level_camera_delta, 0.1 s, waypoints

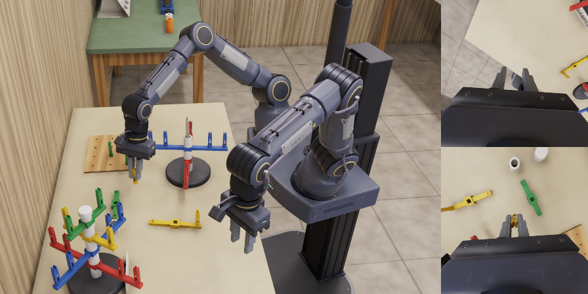R -237 947 1150, -7 98 -20, -95 0 32, 12. L 74 800 743, 0 100 0, -65 0 76, 34. Base. Camera 1071, 2 59 81, 100 -3 0

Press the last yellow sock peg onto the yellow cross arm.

R534510451500481500488 L500500501500501500500 B500500500
